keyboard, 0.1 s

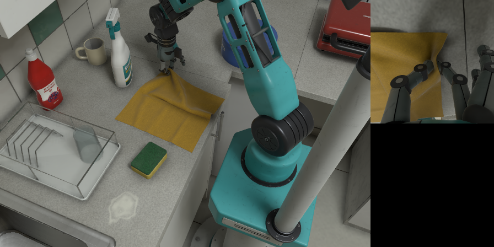R -55 801 873, 1 100 0, 56 0 83, 0, tips 0 -5 121, 19 65 122, 0 5 125, -19 65 122. Camera 833, 0 78 62, 100 0 0

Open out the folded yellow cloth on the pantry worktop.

> a1 f1 w3 q1
